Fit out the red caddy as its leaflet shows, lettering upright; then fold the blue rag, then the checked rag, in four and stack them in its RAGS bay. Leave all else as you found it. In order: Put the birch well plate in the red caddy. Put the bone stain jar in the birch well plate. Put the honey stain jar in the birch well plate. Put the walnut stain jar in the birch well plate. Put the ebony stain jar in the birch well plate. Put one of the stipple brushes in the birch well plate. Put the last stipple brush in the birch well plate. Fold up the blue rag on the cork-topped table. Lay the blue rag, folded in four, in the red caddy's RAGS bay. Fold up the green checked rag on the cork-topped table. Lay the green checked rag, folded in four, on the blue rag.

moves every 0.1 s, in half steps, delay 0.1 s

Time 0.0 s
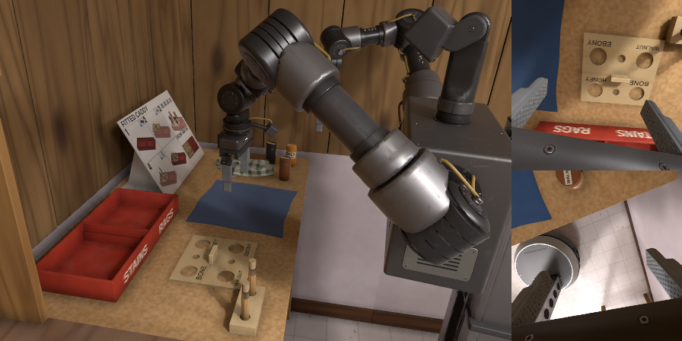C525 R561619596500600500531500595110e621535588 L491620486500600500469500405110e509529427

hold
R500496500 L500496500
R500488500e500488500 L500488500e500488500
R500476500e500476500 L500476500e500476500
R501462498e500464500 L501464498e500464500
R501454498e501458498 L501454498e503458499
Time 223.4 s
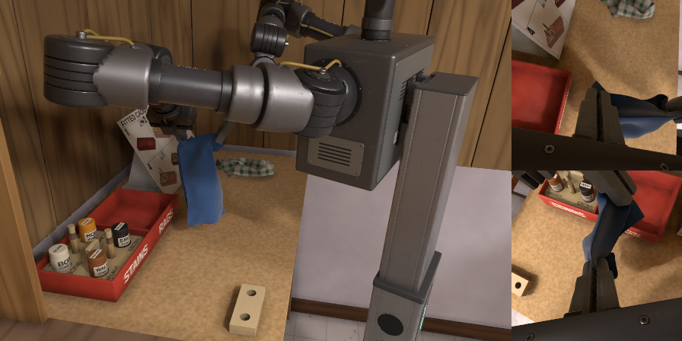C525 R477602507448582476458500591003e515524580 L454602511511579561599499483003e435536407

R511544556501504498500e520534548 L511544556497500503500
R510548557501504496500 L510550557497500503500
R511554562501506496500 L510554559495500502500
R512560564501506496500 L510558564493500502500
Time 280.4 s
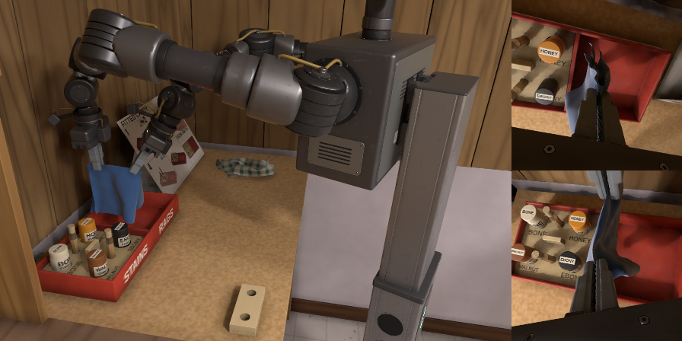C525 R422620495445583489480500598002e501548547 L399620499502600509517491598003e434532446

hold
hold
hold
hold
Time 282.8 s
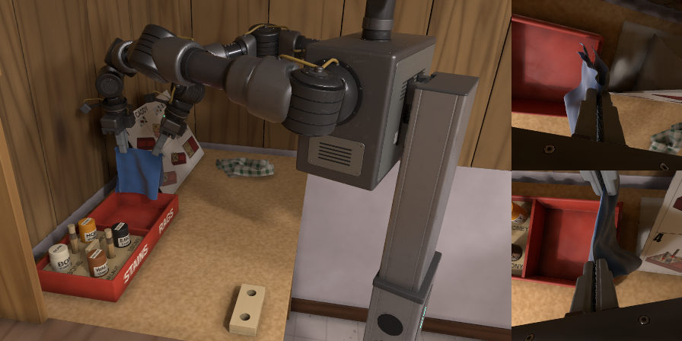C525 R428623532453588493485500599002e508547574 L405624537503599515517485597003e447543482

R502526501 L497524501502500501500
hold
hold
L500498500
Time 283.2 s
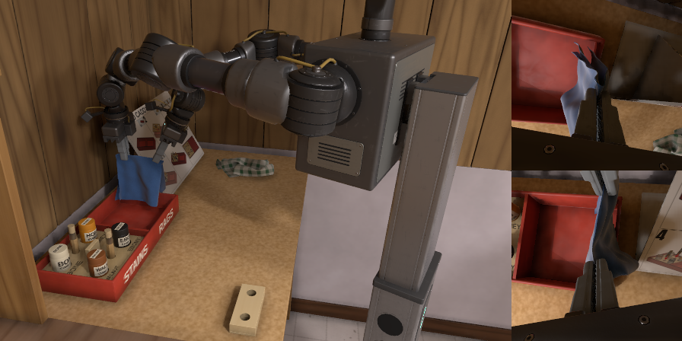C525 R428628533453588493486500599002e508551574 L405629537503599515517484597003e448546483

hold
hold
hold
hold
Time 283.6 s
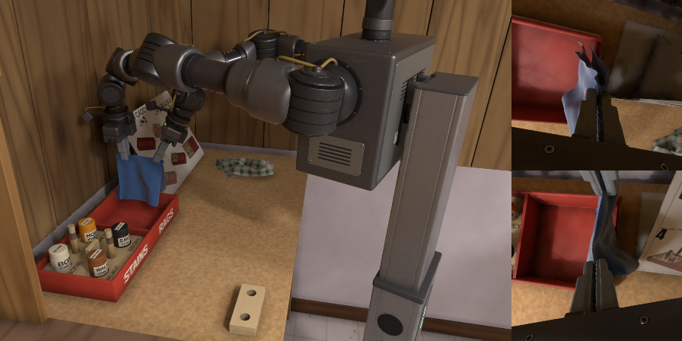C525 R428628533452588493486500599002e508551574 L405629537503599515517484597003e447546482

hold
hold
hold
hold
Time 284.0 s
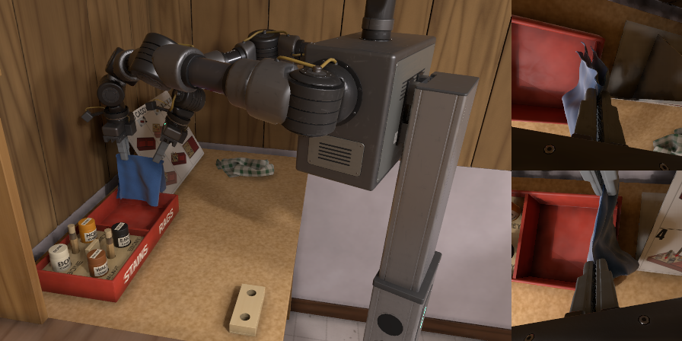C525 R428628533452588493486500599002e508551574 L405629537503599515517484597003e447546482

hold
hold
hold
R501518492 L497514492499500502500
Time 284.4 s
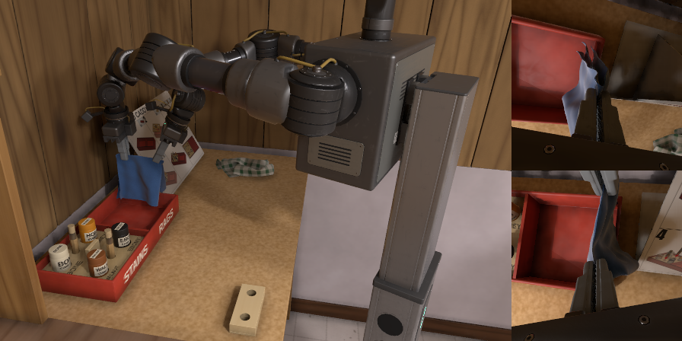C525 R428628533453588493486500599002e508551574 L405629537503599515517484597003e447546482

R499532480499498502500e495518490 L494528481497500501500
R496536466499498504500e494522483 L491532467496500500500
R495528457500498506500e493524478 L489526455496500500500
R493528450500498506500e493524474 L487524448495500502500
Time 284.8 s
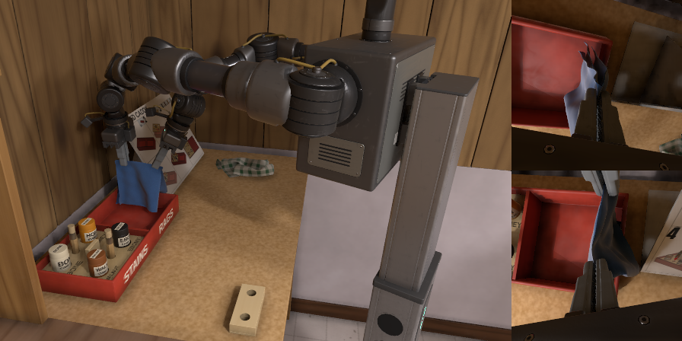C525 R428633529451587492485500599002e507554572 L404633534503599513517486598003e446548480

R494530448500496506500e490528469 L490528447495500502500
R493538444499496508500e490532464 L491534445493500502500
R493540444499496508500 L487536444492498503500
R493544446499496508500 L487542444492498503500
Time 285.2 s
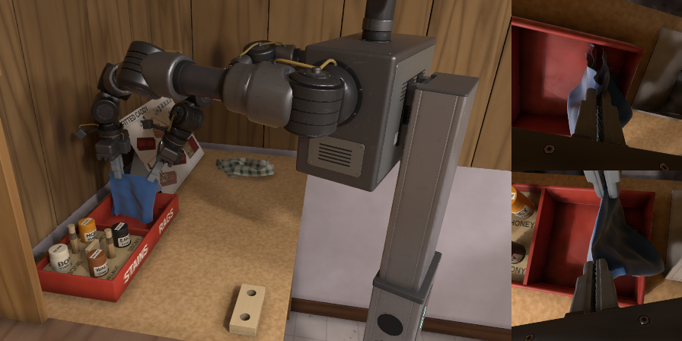C525 R426639519447585491483500599002e505559565 L403639523502600509518491598003e442550473

R495550447497496507500 L488550446493500502500
R495554451498498506500 L489552451495500502500
R495556456500498506500 L489554455495500502500
R497554463500498506500 L491552462495500502500
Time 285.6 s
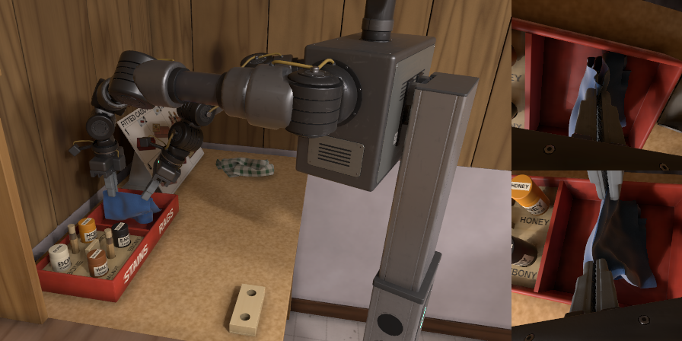C525 R424649508444582489481500598002e504568556 L400649512501600504517496598003e439554467

R499552470 L492548469
R501548475499498504500 L494546476497500503500
R501546479 L494542481
R500544483501498503500e513544477 L495540485
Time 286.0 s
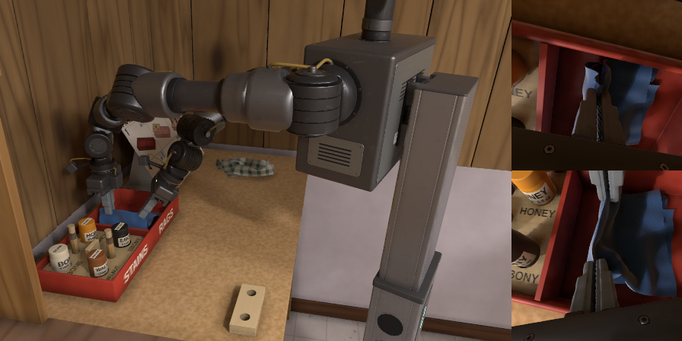C525 R423659501441580488481500598002e505577549 L399659505501600501517499598003e438561465

R501540485501498503500e512542479 L494536487499500502500
R502526490e509528488 L495524492
hold
hold
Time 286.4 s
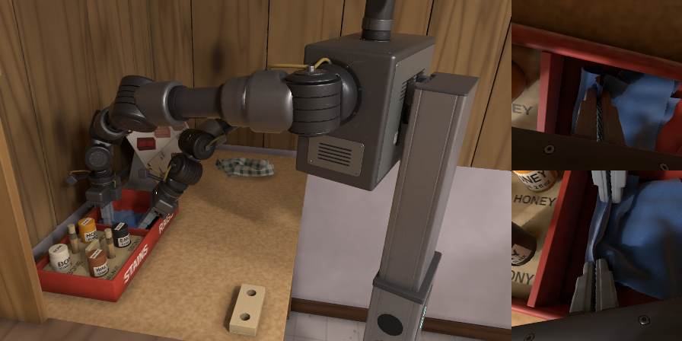C525 R422666498440579488480500598002e507584544 L399666502501600500518500598003e439566465

hold
R507480509501500498500 L498474510
R507456520500500496500 L500452522504500501500
R508440529500500496500 L501438530506500500500
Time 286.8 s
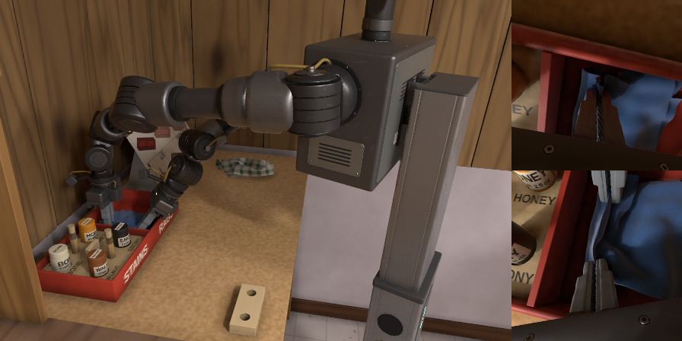C525 R422665499440579488480500598002e507583546 L399665503500600500518500598003e439565465

R511440534502500494500 L504436534
R512438543502502494500e495450547 L505434543506498500500
R513438552501502492500 L505434553509498499500
R513440556501502492500 L506436558509500499500
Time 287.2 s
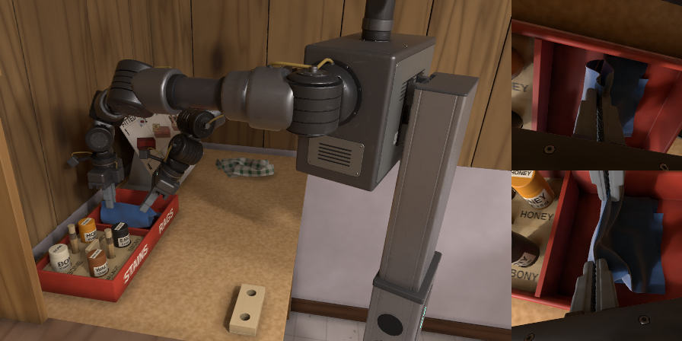C525 R423652506442581489481500598002e505574555 L400653510501600504517496598003e438556465

R514440559501502492500 L507436560507500498500
R513440556503502493500 L508436559506500500500
R512440554503502493500 L507436554508500501500
R511438549e507448539 L506434552508500501500
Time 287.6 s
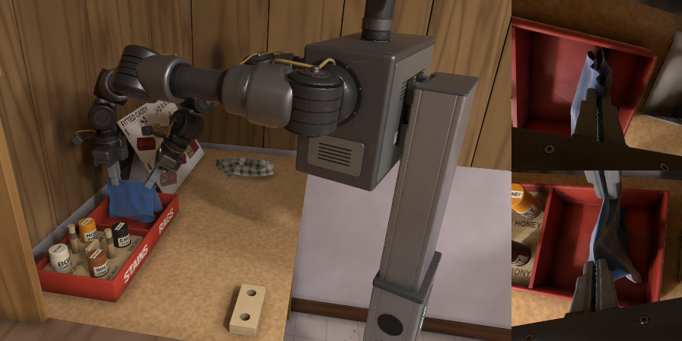C525 R425640517446584491483500599002e506565565 L402640521502600508517491598003e441550471

R510440547500500494500 L506436547507500498500
R511442545500500494500 L505440544506500500500
R511446545500502494500 L505444544506500500500
R510462540502502494500 L506458541506498500500
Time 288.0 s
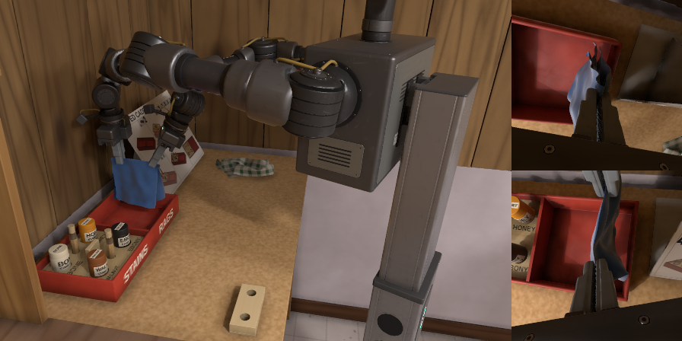C525 R427627526449586492484500599002e507555572 L404627531503599513517486598003e444544476

R508478535 L504474536
R506500528501500496500 L502496529504500500500
R506518524500500496500 L502516524
R504532517 L499530515
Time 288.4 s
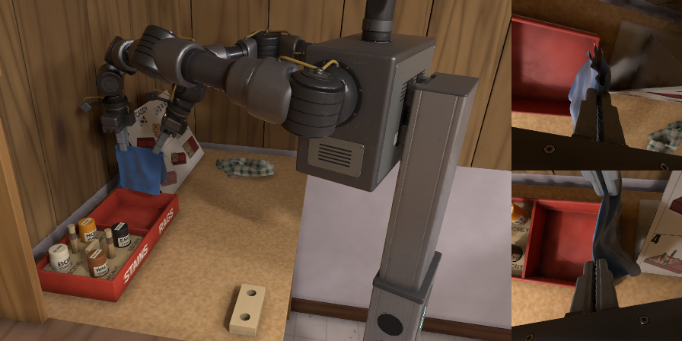C525 R428622533451587493485500599002e509551576 L405622538503599516517484597003e448543482

R503538510 L497534507
R503528503 L497524501
R503512499
L500500500
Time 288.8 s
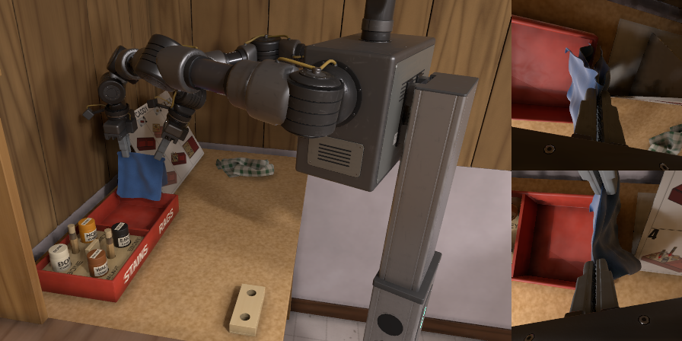C525 R429628536453588492485501599002e509555577 L405628540504599516517483597003e449547485

hold
hold
hold
hold
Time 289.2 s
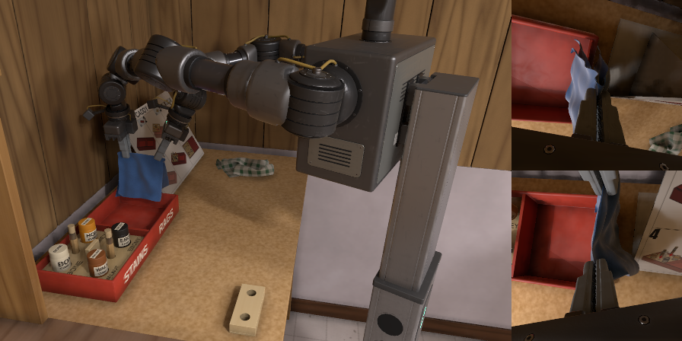C525 R429628535453588493485500599002e509555577 L405628540503599517517483597003e449547484

hold
hold
hold
hold
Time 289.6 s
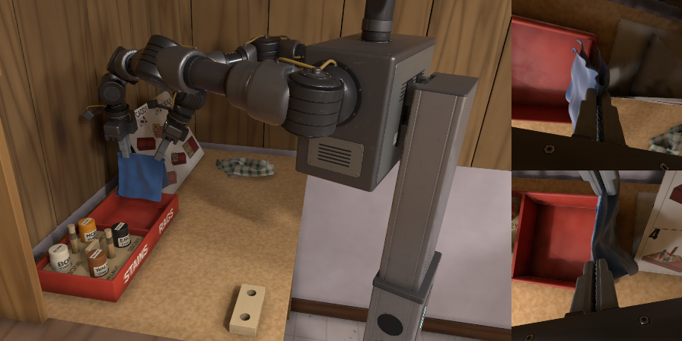C525 R429628535453588493485500599002e509555577 L405628540504599517517483597003e449547484

hold
hold
hold
hold
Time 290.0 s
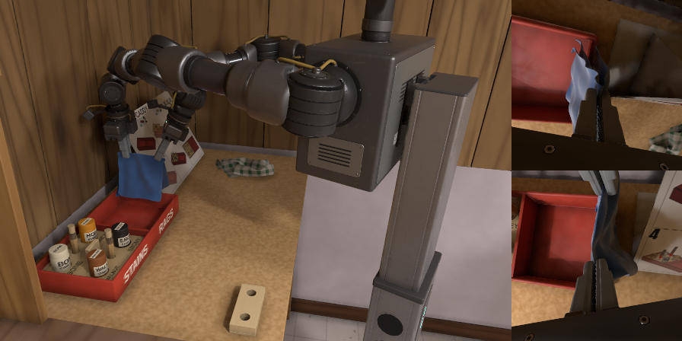C525 R429628535453588493485500599002e509555577 L405628540503599517517483597003e449547484

hold
hold
hold
hold
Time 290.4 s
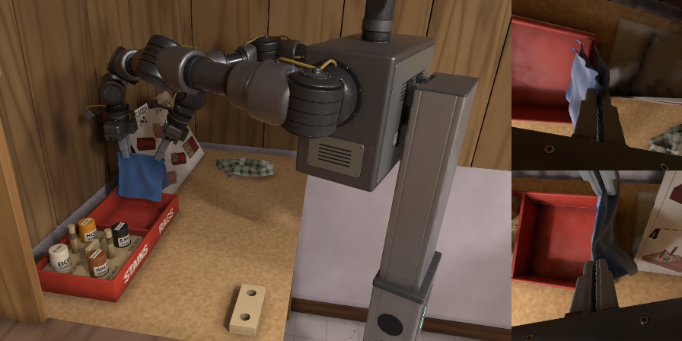C525 R429628535453588493485500599002e509555577 L405628540503599517517483597003e449547484

hold
Re500506500
Re502530501
R502502501e506550502
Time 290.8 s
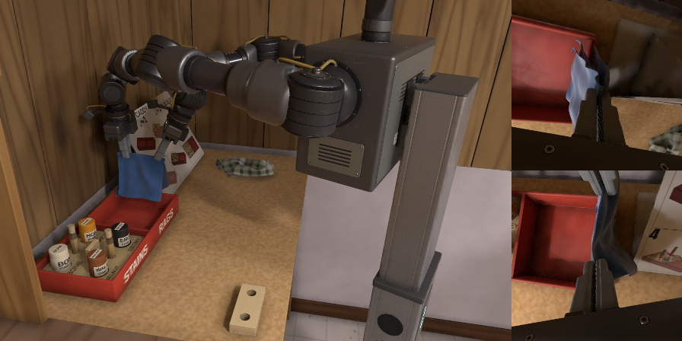C525 R429628535453588493485500599002e509555577 L405628540503599517517483597003e449548484

Re505558498
Re505558493
R502502501e504558489
Re505554487
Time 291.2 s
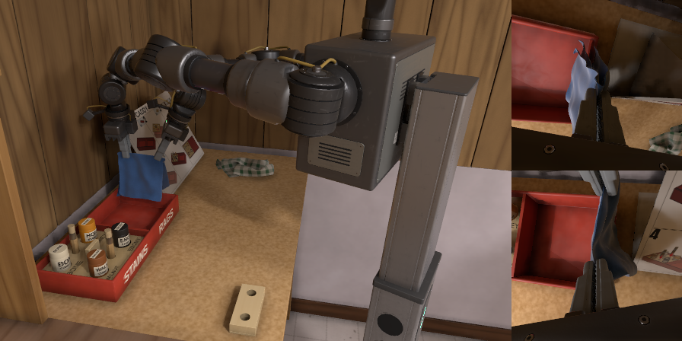C525 R429628535453588492485501599002e510566577 L405628540504599517517483597003e449547485

Re506552485
R502512501e506550483 L496506499
R501528496502500501500 L496522494
R500538487 L497534486
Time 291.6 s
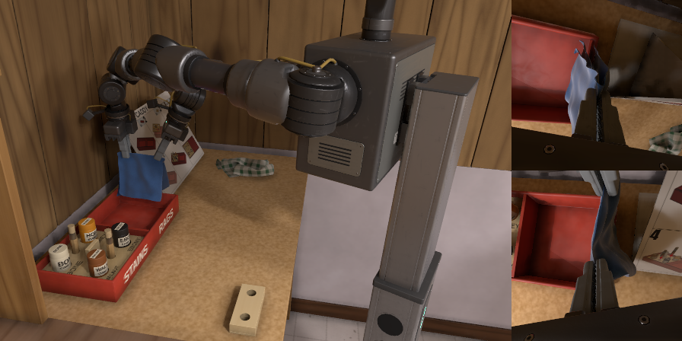C525 R429628535453588492485501599002e511576574 L405628539503599517517483597003e449548485

R497538473501500503500 L493534474497500501500
R495534462500498504500 L491530462
R495534457500498504500 L490530458495498502500
R495536457500498506500 L489532455495498502500
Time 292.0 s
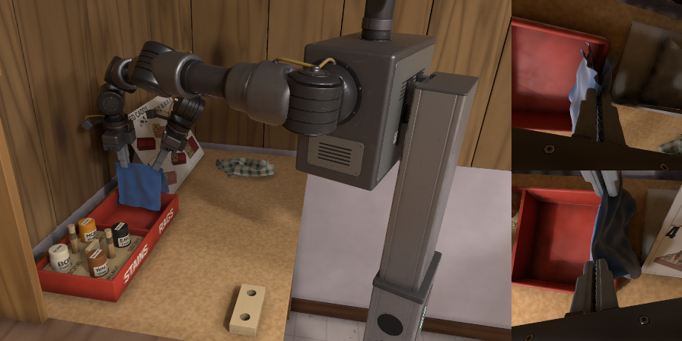C525 R428635530451587492485500599002e512582570 L404635535503599515518485597003e446550481

R496542454498498506500 L492538454495500502500
R495548451498496506500 L491544452495500502500
R495550451500496506500 L489546449493500502500
R493550450500498506500 L489546449493500502500
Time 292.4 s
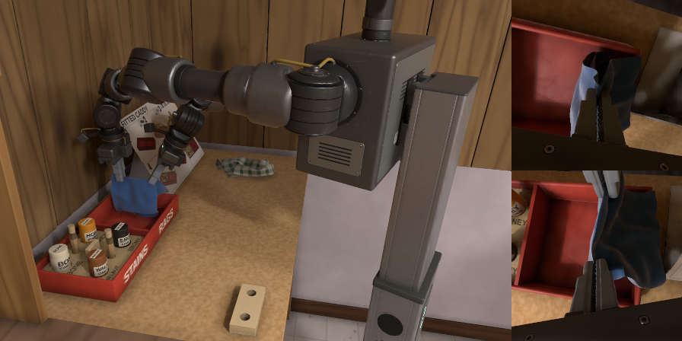C525 R426643521448585491483500599002e512587565 L403643525502599511517489598003e442553474

R495550451500498506500 L489546451495500502500
R497548452 L490546453495500502500
R496550454500498504500 L491546452495500502500
R495546456498498506500 L491542456495500502500
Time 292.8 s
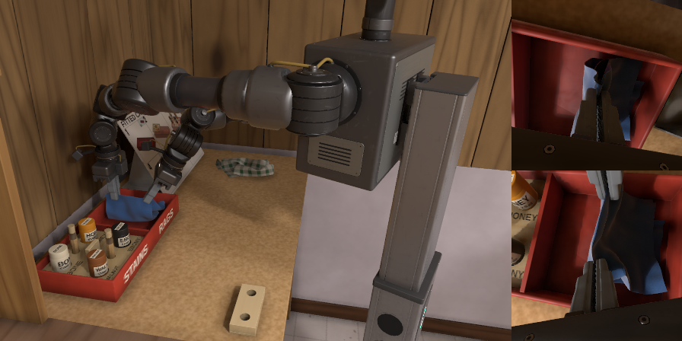C525 R424652511445583490482500598002e512593558 L401653515502600506517493598003e440558469

R498542461498498506500 L490538458495500502500
R499534463500498504500 L490532464495500502500
R500532466500496504500 L491530467
R498532465 L493528467497498501500
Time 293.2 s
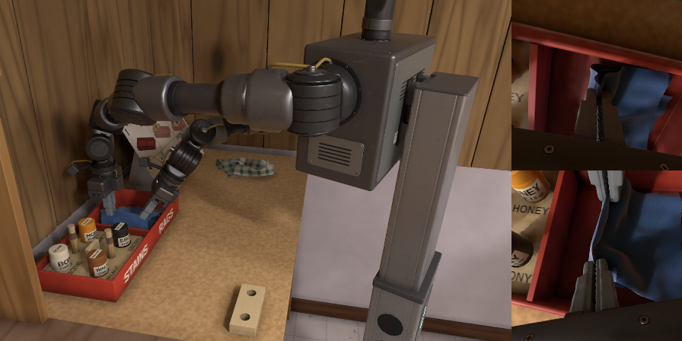C525 R423660503442581489481500598002e513596551 L399661506501600503518497598003e439563465

R499530470499498504500 L491524467495498502500
R500524472 L493520474
hold
hold
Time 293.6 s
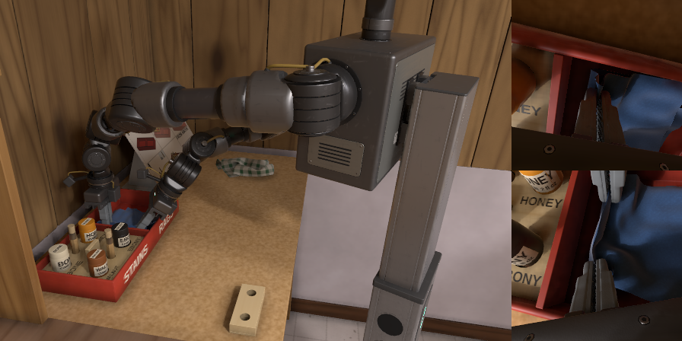C525 R422666496440579487480501598002e513598544 L398666500501600500517500599003e438566463

hold
L497500501
R500500500500500500500 L500500500500500500500
hold
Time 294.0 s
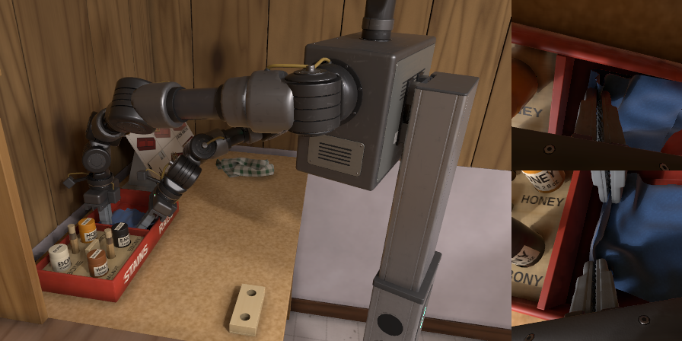C525 R422666496440579487480501598002e513598544 L398666500500600500517500599003e438566462

hold
hold
R500500500 L500500500
hold
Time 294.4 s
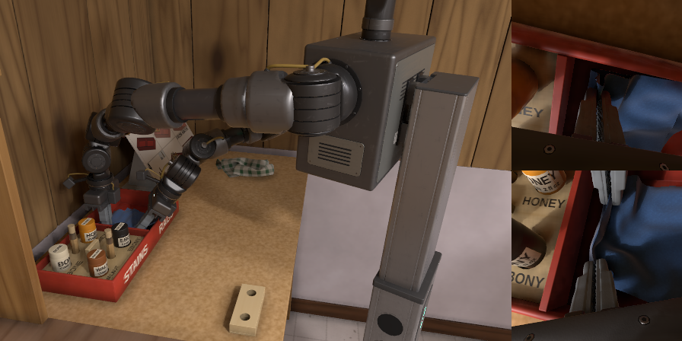C525 R421666496440579487480501598002e513598543 L399667500501600500517500599003e438566462

R502500501 L500500500
hold
hold
R502500501500500500515 L499498502500500500514
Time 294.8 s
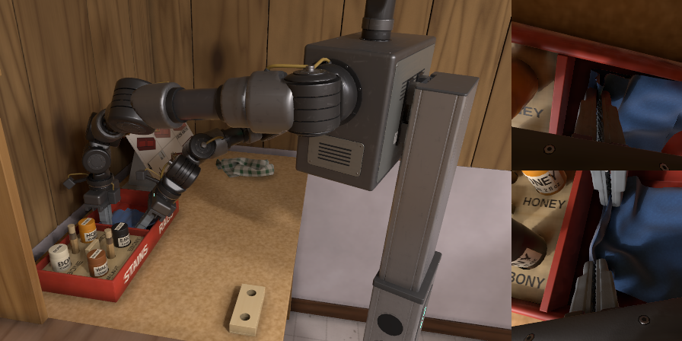C525 R421666495440579487480501598002e513598543 L399667499501600500517500599003e438566462

R502500501500500500513 L500498500500500500511
hold
hold
hold
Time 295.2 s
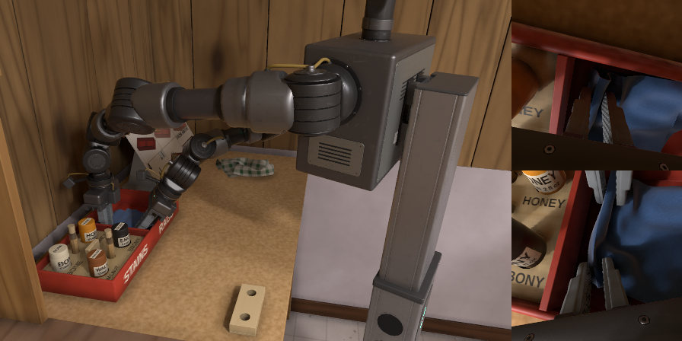C525 R421666495440579487480501598015e513598543 L399667499501600500517500599014e438566462

hold
R504494501 L500494500
R511484500 L496484499
R513474499502498501500 L496474499501500503500
R513468499 L498470499
R511456498 L501468498500500500500
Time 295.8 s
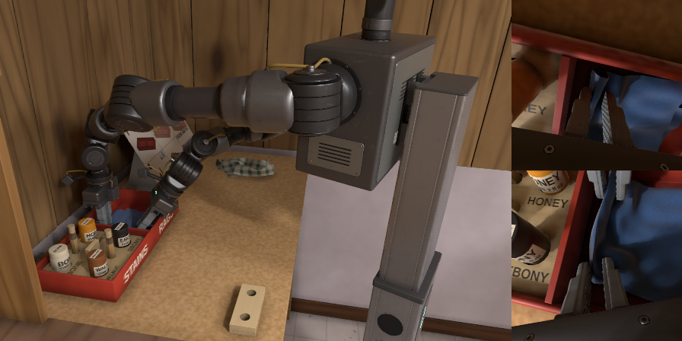C525 R423663495440579487479500598015e514598546 L398664499500600500517500599014e437564461

R512440496 L501464498
R516432502501500498505 L501458498
R527432514501500496500e496482528 L500452500
R543442533501498492509e500488539 L504446506500502500505
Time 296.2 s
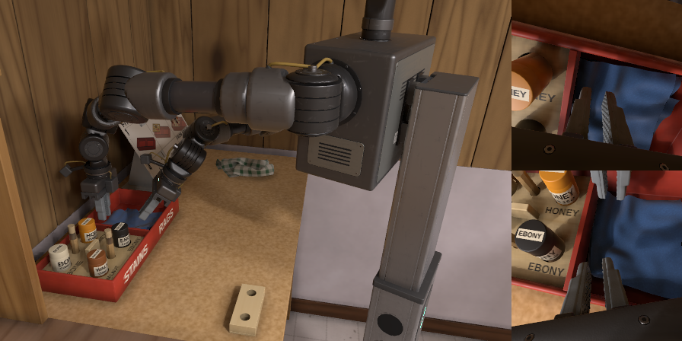C525 R426652495440579487479500598018e513597551 L398656499500600500517500599014e436558458

R562456557504496484500e507494550 L509444510
R578470576506494479511e509492557 L516448519499504502516
R586472588507492477500e504464574 L525454529500506504500
R588476589507492477510e500434590 L535460539502510507517
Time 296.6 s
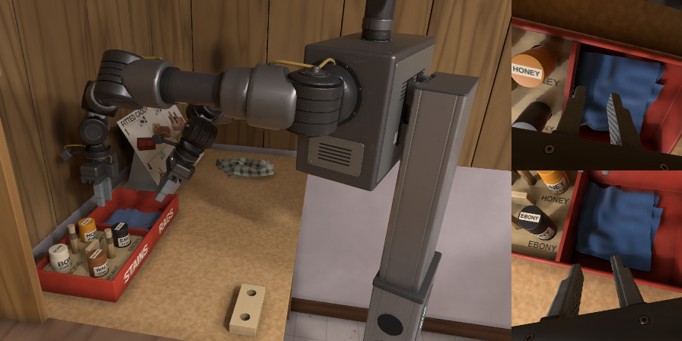C525 R438642505447584488476499597038e514595561 L399645501499600500519500598032e435550457

R590476590507492475500e501412599 L539464545502512507500
R589478587507492475508e508404597 L542468546502512507516
R584480583505494476500e514406587 L541472545502510507500
R572482570503494480504e518418571 L535476539502508505508
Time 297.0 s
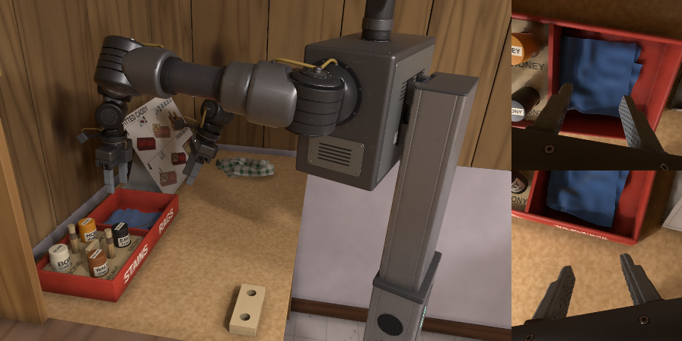C525 R455636523461591489471499596056e515580580 L407638510494600501526500597062e436544458

R555486553504496482500e515434551 L528482532502508505500
R534492534502498488500e509456527 L518486522
hold
R504500501
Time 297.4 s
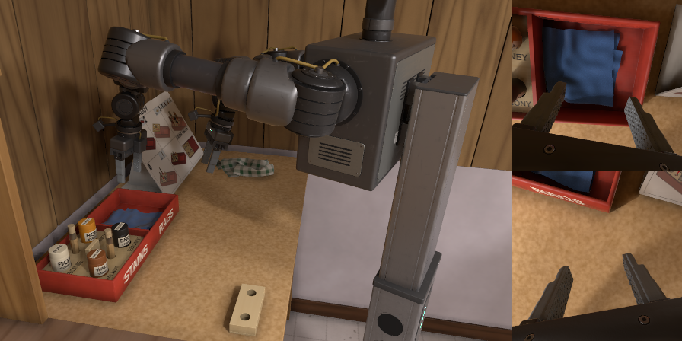C525 R467633535471595491468500595060e519566591 L413634517490599503531500595070e437540461

hold
hold
R524500509e509482516 L522500510500502500497
R552500520500498500505e521458536 L545500523500502500491
